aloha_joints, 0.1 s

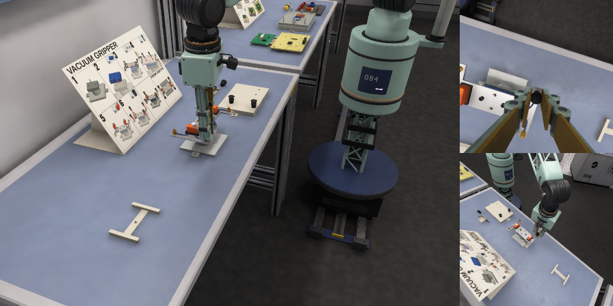R joints 24 62 49 -1 69 55, 981 -432 120, -2 -1 -100, 98 19 -2, 20. Torso joints 155. Base. Camera 1777 -49 682, -75 -29 -59, -36 93 0
[0.421, 1.083, 0.861, -0.016, 1.212, 0.967, 0.11, 0.155, 0.000, 0.000, 0.000]

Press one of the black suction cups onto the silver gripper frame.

[0.424, 1.088, 0.856, -0.009, 1.219, 0.962, 0.20, 0.155, 0.000, 0.000, 0.000]
